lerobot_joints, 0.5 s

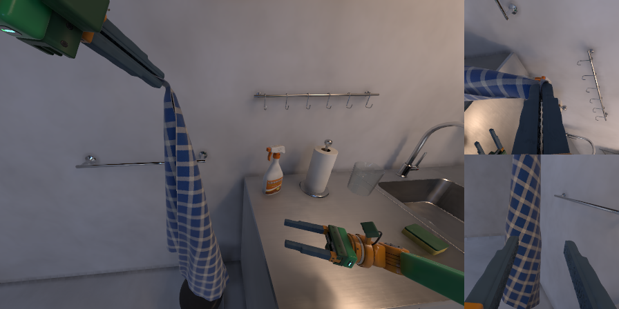R joints 84 74 -122 80 22 70 -129, 394 -184 1096, 35 93 1, 93 -35 -2, 54. L joints 136 16 -43 56 70 -109 -76, 419 87 1468, 79 -31 -53, 44 -32 84, 2. Torso joints 877. Head -5 28. Camera 144 -10 1475, 88 -8 -47, -9 -100 0
{"right_j1.pos": 84.0, "right_j2.pos": 74.1, "right_j3.pos": -121.5, "right_j4.pos": 80.1, "right_j5.pos": 21.6, "right_j6.pos": 70.1, "right_j7.pos": -129.1, "right_grip.pos": 67, "left_j1.pos": 135.5, "left_j2.pos": 15.5, "left_j3.pos": -42.6, "left_j4.pos": 55.9, "left_j5.pos": 70.2, "left_j6.pos": -109.1, "left_j7.pos": -76.5, "left_grip.pos": 2, "t1.pos": 877.4, "pan.pos": -5.0, "tilt.pos": 28.1}

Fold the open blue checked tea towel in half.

{"right_j1.pos": 84.0, "right_j2.pos": 74.1, "right_j3.pos": -121.5, "right_j4.pos": 80.1, "right_j5.pos": 21.6, "right_j6.pos": 70.1, "right_j7.pos": -129.1, "right_grip.pos": 67, "left_j1.pos": 135.6, "left_j2.pos": 15.5, "left_j3.pos": -42.6, "left_j4.pos": 55.8, "left_j5.pos": 70.2, "left_j6.pos": -109.1, "left_j7.pos": -76.5, "left_grip.pos": 4, "t1.pos": 877.4, "pan.pos": -5.0, "tilt.pos": 28.1}
